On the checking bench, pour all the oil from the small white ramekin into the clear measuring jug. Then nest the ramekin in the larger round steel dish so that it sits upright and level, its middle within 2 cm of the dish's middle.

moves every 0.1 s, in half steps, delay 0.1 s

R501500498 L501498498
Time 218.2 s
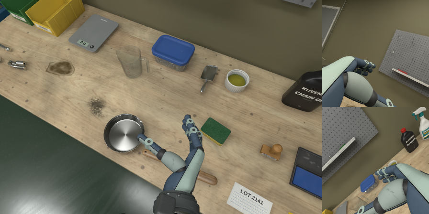C563 R500588280450512586584531545081t513490603i518589604m503589605r489590602e449550213 L373573274584510553548530418081t513510603i518411604m503411605r489410602e296597184

Rt500499500i500502500
Rt500493497i500508496m500505498r500502499
Rt499486493i500514492m500512493r500508496 L504500497
Rt500482488i500519487m500517488r500515490
Rt500485489r500516489
Rt500492492i500510491m500511492
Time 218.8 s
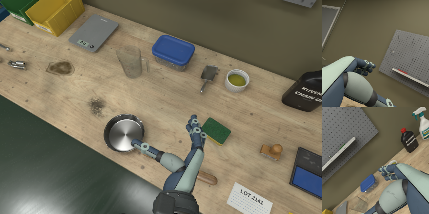C563 R500588280450512586584531545081t512474595i518604596m503603597r489600596e448550213 L373573274584510553548530418081t513510603i518411604m503411605r489410602e296597183

Rt500497496r500508494
Ri500502498
Rm500501499
R504504497 L502502496
R504514497e502516501 L502514496e500516500
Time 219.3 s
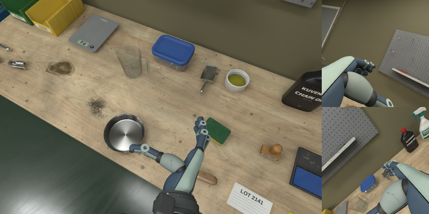C563 R500588280450512586584531545081t513469589i518610590m503611591r489611588e448550213 L373573274584510553548530418081t513510603i518411604m503411605r489410602e296597184

R504530497e498534499 L501530498e500532500
R501544498e500544500 L503542499e499544502
R501552498e505542503 L503550499e499546502
R501550498e505540503 L503550499e498546499
R503542499e502540501 L501542498e500542500
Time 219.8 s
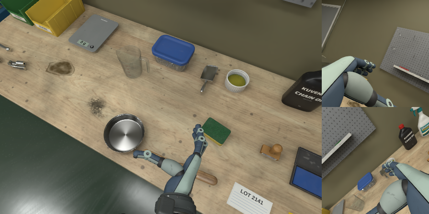C563 R500597280450512586584531545081t513469589i518610590m503611591r489611588e449558213 L373583274584510553548530418081t513510603i518411604m503411605r489410602e296606183

R502538496e497540501 L502538496e500540500
R502538496e499542502 L502538496e500540500
R501540498e499542502 L501538498e500540500
R503542499e500542500 L503540499e499542502
R503540499e500542500 L503540499e501542503
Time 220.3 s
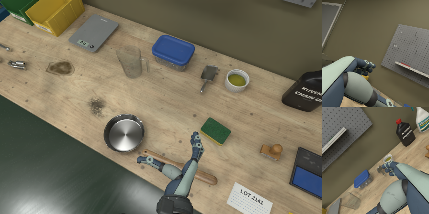C563 R500610280450512586584531545081t513469589i518610590m503611591r489611588e449569213 L373595274584510553548530418081t513510603i518411604m503411605r489410602e296617183

R501530498e494542499 L504530497e502536501
R501518498e491532500 L502516496e502524501
R502504496
hold
hold
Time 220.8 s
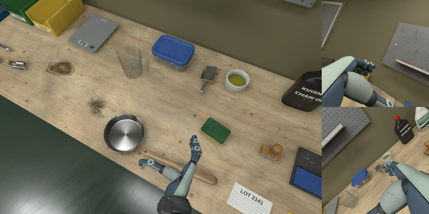C563 R500615280450512586584531545081t513469589i518610590m503611591r489611588e448578213 L373600274584510553548530418081t513510603i518411604m503411605r489410602e296625183

R503502499
hold
R510504507498502499500
R524506519497504496500
R539512533495506493500
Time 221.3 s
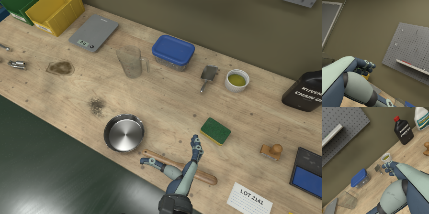C563 R501615281451512586584531544081t513469589i518610590m503611591r489611588e449577213 L373601274584510553548530418081t513510603i518411604m503411605r489410602e296624183

R554518545491510491500
R565520553489512490500
R572520556488514487500e529514572
R580520560488514487500e529520577
R581518561488514487500e530524573
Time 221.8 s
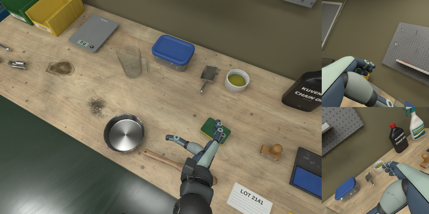C563 R518621295461525589591525532081t512469589i518610590m503611591r489611588e456579228 L373601274584510553548530418081t513510603i518411604m503411605r489410602e296624183

R581518561488516487500e528528570
R579522557488516487500e525530566
R575526556488516487500e526534564
R576526558487516485500e527538563
R576528558487514485500e529542559
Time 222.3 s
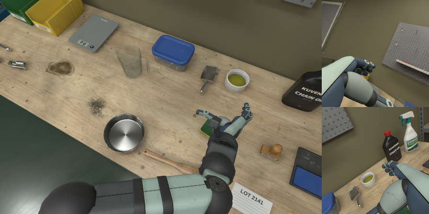C563 R538627311475538589596518519081t512469589i518610590m503611591r489611588e465586246 L373601274584510553548530418081t513510603i518411604m503411605r489410602e296624183

R577530556488514487500e532546556
R574532557488516487500
R569536564488516487500
R563540565488516487500
R559544561488514487500
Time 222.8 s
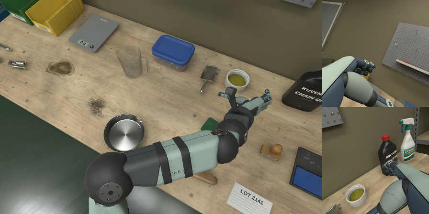C563 R560637329494552585600507503081t512469589i518610590m503611591r489611588e474598261 L374601274584510553548530418081t513510603i518411604m503411605r489410602e296624183

R554550558492510489500
R547558557
R536556554e547562526
R524548546
R513540536
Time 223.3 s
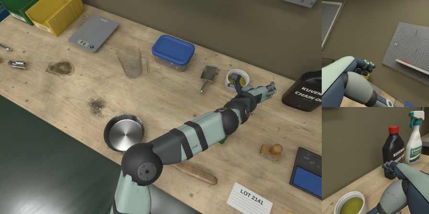C563 R572650344501556583600501498081t512469589i518610590m503611591r489611588e486614270 L374601274584510553548530418081t513510603i518411604m503411605r489410602e296624183

R506532528
R501520516
hold
hold
hold
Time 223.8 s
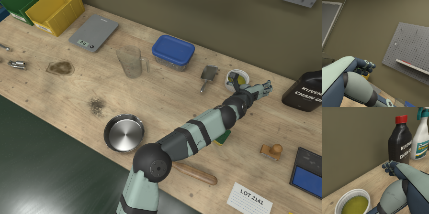C563 R574658351502556583600501497081t512469589i518610590m503611591r489611588e491621272 L374601274584510553548530418081t513510603i518411604m503411605r489410602e296624183

hold
hold
R497496496
hold
L499498497
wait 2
R498510508i500499501r500499501
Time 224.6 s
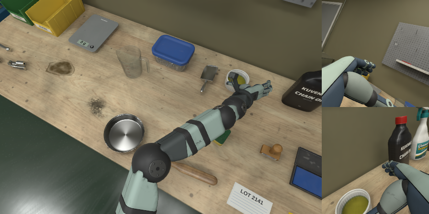C563 R574658351502556583600501497081t512469589i518610590m503611591r489611588e491621272 L374601274584510553548530418081t513510603i518411604m503411605r489410602e296624183

R497522519t500501501i500497502m500498501r500497502
R499532529497500501500t500502502m500499501
R501536534t500508505i500495503m500497501r500496503
R500540536t500502502i500497502m500498502
R500542536t500501501i500499500m500499500r500497503
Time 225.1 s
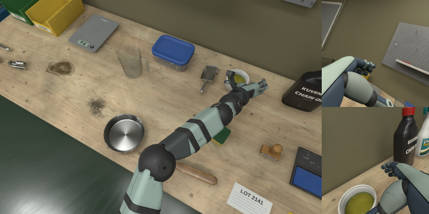C563 R574665357502557582600501497081t513472591i518607592m503609592r489608590e495628273 L374601274584510553548530418081t513510603i518411604m503411605r489410602e296624183

R500538531500500500500t500506504i500496502m500497501
R500530527t500499500i500499502m500498502r500498502
R499522520t500502502i500498503m500497504
R498516513m500497503
Rt500504502i500497501m500499500
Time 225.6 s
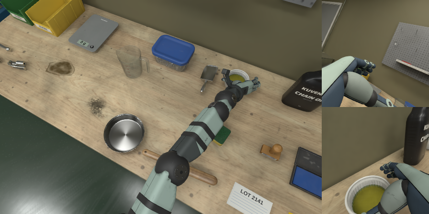C563 R574674366502557582600501497081t513475594i518604595m503606594r490604594e504641271 L374601274584510553548530418081t513510603i518411604m503411605r489410602e296624183

R496500498t500499499i500499500m500499501
Rt500503502i500496502m500498501r500497502
Rt500503502r500494504
Rt500504502r500500499
Rt500498499i500503498m500501500
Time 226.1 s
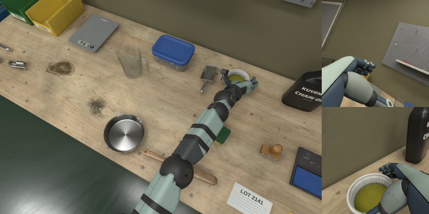C563 R574676367502557582600501497081t513477596i518600597m503603596r490603595e506644270 L374601274584510553548530418081t513510603i518411604m503411605r489410602e296624183

R497498496t500496498i500500501m500498502r500499501
R496500496t500501500i500501500m500501500r500497502
R496500494t500509504i500496502m500498500r500495504
Rt500503502i500498501m500498502r500498501
Rt500503502i500496503m500494504r500496502
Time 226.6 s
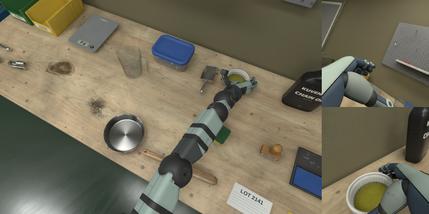C563 R574676367501557582600501497081t513480597i517599598m503602597r490599597e505644271 L374601274584510553548530418081t513510603i518411604m503411605r489410602e296624183

Rt500499501i500493505m500491506r500494504
Rt500497498i500490506m500489506r500491505
Ri500489505m500489504r500489503
R497498496t500497498i500494502m500489502r500488501
Rt500503502m500501500r500496500
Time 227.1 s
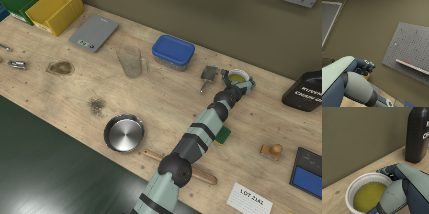C563 R574676367502557582600501497081t513479597i518591604m503590605r490589602e505643271 L374601274584510553548530418081t513510603i518411604m503411605r489410602e296624183

Rt500516506i500492502m500501500
Rt501527508i499485504m500497501
Rt501528506i499481504m500493501
Rt501522504i498476504m500492501
Rt501526503i498469503m500490500r500496500
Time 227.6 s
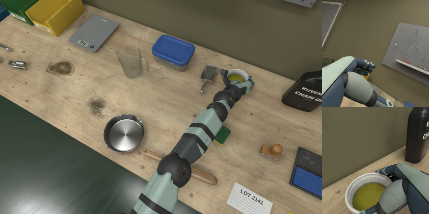C563 R574676367502557582600501497081t513489602i519590604m503585606r490585602e505643271 L373601274584510553548530418081t513510603i518411604m503411605r489410602e296624183

Ri498473504r500495500
Ri496476502m501490500
Rt501525502i495476502m501489500r500494501
Ri495473502
hold
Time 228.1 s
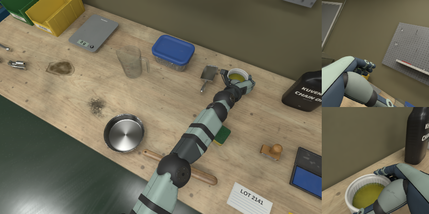C563 R574675366503557582600500497081t514492603i521586605m503585606r489582602e505643271 L373601274584510553548530418081t513510603i518411604m503411605r489410602e296624183

R499506497
R497500496
R495496493t497523501
R490492484
R487490478m502486500r502494501
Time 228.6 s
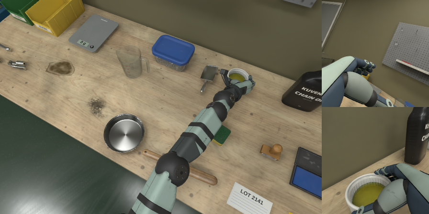C563 R573675366502557582600500497081t515493604i520588605m503586606r489583602e503641272 L374601274584510553548530418081t513510603i518411604m503411605r489410602e296624183

R484488474t497521501i496469502e457474514
R485488477
R487492480t496521501m503486500r502494501
R491494487
R496494491
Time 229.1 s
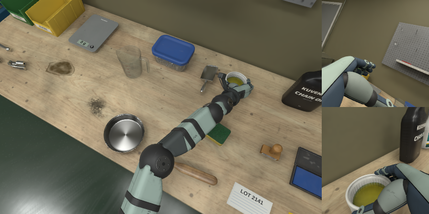C563 R570674361502557582600501497081t514493604i519587605m502586606r489583602e493634275 L374601274584510553548530418081t513510603i518411604m503411605r489410602e296624183

Rt496520501i496469502
hold
hold
hold
hold
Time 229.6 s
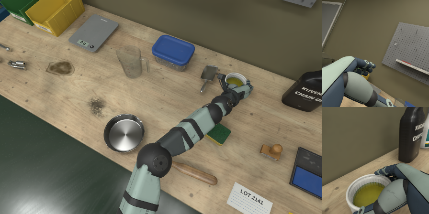C563 R570673360501557582600501497081t513493604i519587605m503586606r489584602e492633275 L374601274584510553548530418081t513510603i518411604m503411605r489410602e296624183

R498482499
R496466498
R495450497
R493438496501498498500
R485428499501490498500
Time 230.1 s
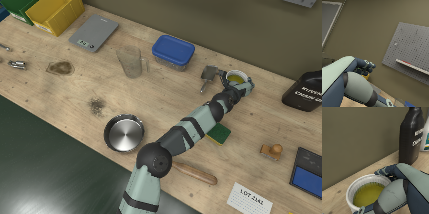C563 R570668361502557582600501497081t513493604i519587605m503586606r489584602e492630275 L374601274584510553548530418081t513510603i518411604m503411605r489410602e296624183

R474424503501482498500i496468502m503485500r503493501
R453424510503476499500
R430430514503474499500e477466493
R413440521501472498500
R403454528501472498500
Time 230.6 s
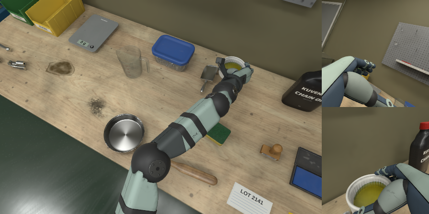C563 R562651363490556582599500511081t513493604i519587605m503586606r490584602e489619272 L374601274584510553548530418081t513510603i518411604m503411605r489410602e296624183

R402468531503472499500
R401478533503472499500
R397486531503472499500
R394488529503472499500e462500508
R394490528501472498500
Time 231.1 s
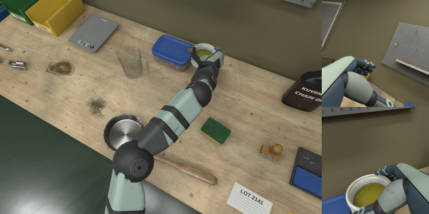C563 R532642372468555577592498539081t513493604i518587605m503586606r490584602e480615271 L374601274584510553548530418081t513510603i518411604m503411605r489410602e296624183

R394490528502472496500
R397492527500472491500
R395494526499472484500
R403496523497474479500t498521502i496468502m503485501r502494501
R416496520497478479500
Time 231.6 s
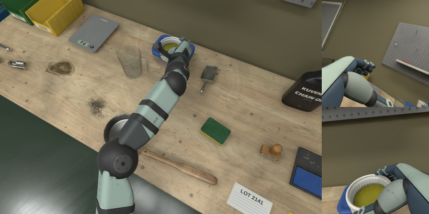C563 R503641380453558567578492562081t513493604i518587605m503586606r490584602e471615273 L374601274584510553548530418081t513510603i518411604m503411605r489410602e296624183

R427498517497484483500
R437500513500492487500t497524502i501487497m501477498r501493501
R446500509500496491500t499530500i503494496m500472498r500493501
R458500504t500522501i502502497m500476498r500495501e478514504
R478498500t501517502i501506500m500479499r499497501
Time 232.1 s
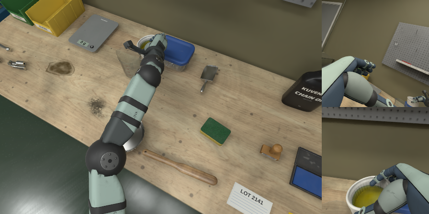C563 R484641385455566559568483571065t511494604i516556605m505587606r491584603e464618274 L374601274584510553548530418081t513510603i518411604m503411605r489410602e296624183

Rt501513502i500510502m499481499r499498500
Rt500511501i500508501m499482499r500499500
R503498495t500510501i500506500m500483499r500501500
R500498496501500498500t499509502i500504500m501484500
Ri500503500m501485499
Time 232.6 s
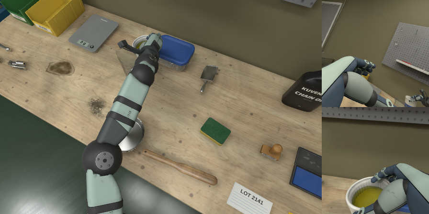C563 R481642386455566559568483571071t513493603i517565605m502586606r489584603e462619274 L374601274584510553548530418081t513510603i518411604m503411605r489410602e296624183

R500496496t499508502i500503501m501485500r500501500
hold
Rt500509502
Rr500501499
Rt500510502
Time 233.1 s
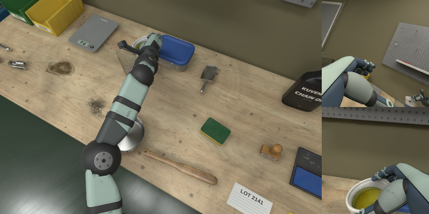C563 R481641386455567560568482571075t512490603i517570606m502585606r489585603e462619274 L374601274584510553548530418081t513510603i518411604m503411605r489410602e296624183

Ri500499499
Rt500510502r500499500
hold
Rt500509502i500501500
hold
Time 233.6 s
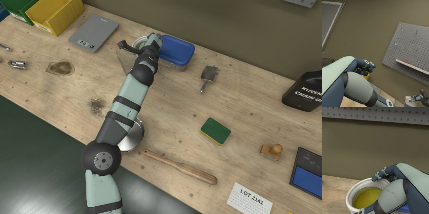C563 R481641386455567560568482571074t512491603i517568605m502585606r489585602e462619274 L373601274584510553548530418081t513510603i518411604m503411605r489410602e296624183

Rt500508502
hold
Rm501487500
Ri500501500
hold
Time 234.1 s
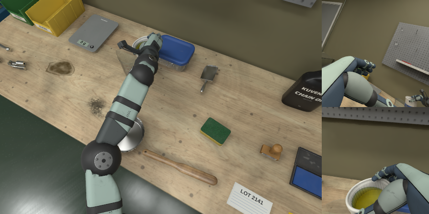C563 R481641386455567560568482571075t512490603i517569605m502585606r489585602e462619274 L373601274584510553548530418081t513510603i518411604m503411605r489410602e296624183

hold
hold
hold
hold
hold
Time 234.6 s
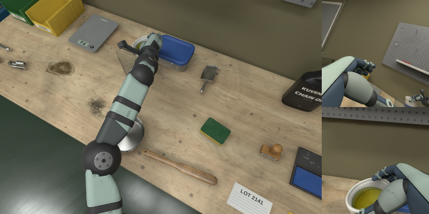C563 R481641386455567560568482571075t512490603i517570605m502585606r489585602e462619274 L373601274584510553548530418081t513510603i518411604m503411605r489410602e296624183

hold
hold
Rt500513502i500497500m501484499r500498500
Rt500523503i500491500m501481499r500497501
Rt501533501i500486498m501477498r500496501
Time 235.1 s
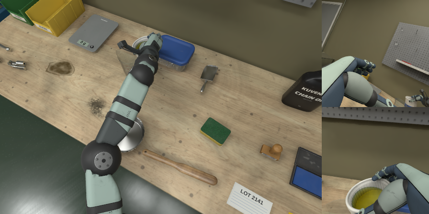C563 R481641386455567560568482571075t512490603i517570605m502585606r489585602e462619274 L373601274584510553548530418081t513510603i518411604m503411605r489410602e296624183

Rt500534501i500487498m502475498r500496501
Rm502474497
Rt499531500r501495501
Rm502474498
hold
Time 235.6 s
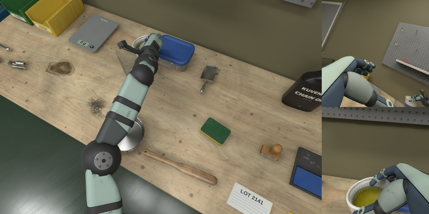C563 R481641386455567560568482571064t514494604i517554603m502586605r489584603e462619274 L373601274584510553548530418081t513510603i518411604m503411605r489410602e296624183

Rt498530500
hold
hold
R503498495
Rt497529500
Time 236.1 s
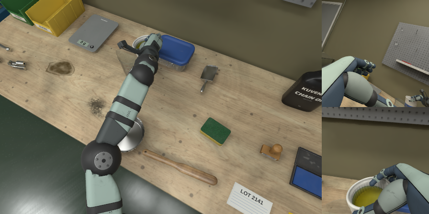C563 R481641386455567560568482571064t514494604i517554603m502587605r489584603e462619274 L373601274584510553548530418081t513510603i518411604m503411605r489410602e296624183

hold
hold
Rt496529500m503473498r500495501
hold
hold
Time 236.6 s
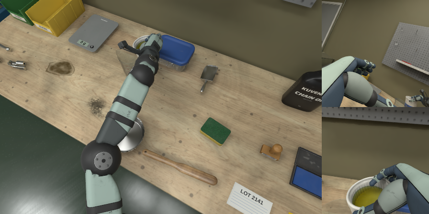C563 R481642386455567560568482571064t513494604i517554603m502587605r489584603e462619274 L373601274584510553548530418081t513510603i518411604m503411605r489410602e296624183

hold
hold
hold
hold
hold
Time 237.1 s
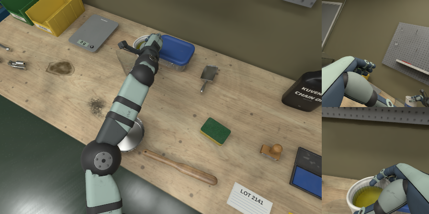C563 R481642386455567560568482571064t512494604i517554603m503587606r489584603e462619274 L374601274584510553548530418081t513510603i518411604m503411605r489410602e296624183

hold
hold
R496488496511494496500
R491478496519488489500t499529500r500494501
R487476498517486479500
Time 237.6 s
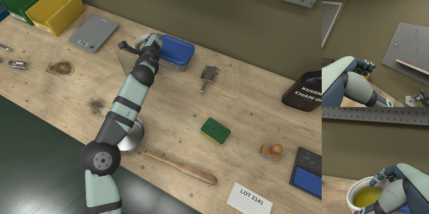C563 R481641386455565561566479572064t512494604i517554603m503587606r489584603e461619274 L374601274584510553548530418081t513510603i518411604m503411605r489410602e296624183

R487482500509486473500
R488488501505488469500
R490488502503490468500
R490490502499492470500
R493492501500492473500m501471498
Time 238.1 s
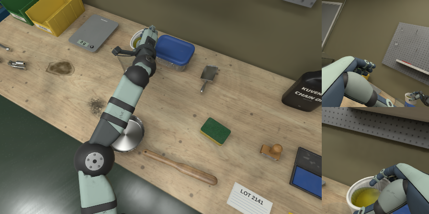C563 R478637387464570561549459576064t513494604i517554603m503587606r489584603e458620274 L374601274584510553548530418081t513510603i518411604m503411605r489410602e296624183

R496494500501492476500
R495494502501494476500
R494494499501494476500
R494496499503492477500
R492496498503492477500
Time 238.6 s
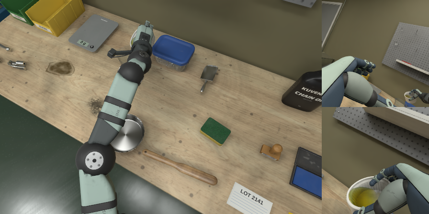C563 R477636388478577559533449579064t513494604i517554603m503587606r489584603e458621275 L374601274584510553548530418081t513510603i518411604m503411605r489410602e296624183

R492496498503494477500
R490498497503494477500
R490498497504494475500
R491498496504494475500
R491500496504492475500e485518504
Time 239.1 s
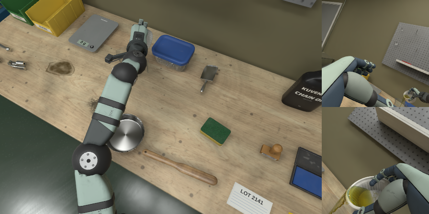C563 R475636388492579560515441580064t514494604i517554603m503587606r489584603e455623275 L373601274584510553548530418081t513510603i518411604m503411605r489410602e296624183

R488502496504492475500
R488504496504494475500
R487502496505494476500
R487502496506492474500
R487502496505492471500
